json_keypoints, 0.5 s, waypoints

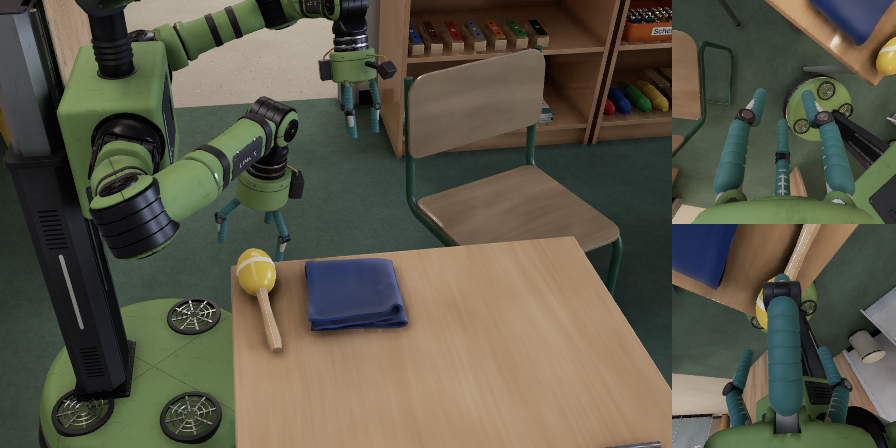R 271 -275 109, -17 3 -99, -40 -92 4, 102. L 481 -50 181, 6 -34 -94, -51 -82 26, 46. Camera 278 -1255 874, 10 79 -60, 99 -13 0
{"right": {"points": [291.1, -277.9, 227.4, 295.1, -219.2, 106.4, 246.7, -330.5, 111.8]}, "left": {"points": [474.0, -9.3, 294.1, 464.2, -76.9, 190.0, 498.1, -22.5, 172.7]}}

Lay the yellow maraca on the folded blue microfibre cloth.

{"right": {"points": [286.1, -270.7, 141.3, 285.1, -210.0, 21.2, 241.2, -323.3, 25.9]}, "left": {"points": [473.8, -9.5, 294.2, 464.1, -77.2, 190.2, 498.0, -22.8, 172.8]}}
